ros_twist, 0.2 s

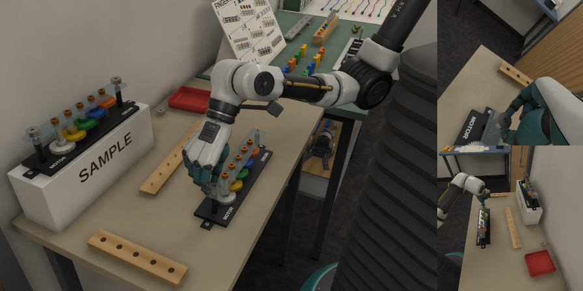R 509 -209 88, 0 -1 -100, 86 50 -1, 8, tips 9 31 124, 15 63 125, 7 44 70, -10 41 62, -21 41 56. Base. Camera 765 300 608, -38 -71 -59, -88 47 0

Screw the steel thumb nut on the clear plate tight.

twist: {linear: {x: -0.003, y: 0.003, z: 0.002}, angular: {x: 0.00, y: 0.00, z: 0.00}}
gripper: {position: 0.017}
thumb: {thumb_x: 0.002, thumb_y: -0.015, thumb_z: 0.000}
index: {index_x: 0.001, index_y: 0.019, index_z: 0.003}
middle: {middle_x: 0.000, middle_y: 0.000, middle_z: 0.000}
ring: {ring_x: 0.000, ring_y: 0.000, ring_z: 0.000}
little: {little_x: 0.000, little_y: 0.000, little_z: 0.000}
cmd_vel: {linear: {x: 0.000, y: 0.000}, angular: {z: 0.00}}
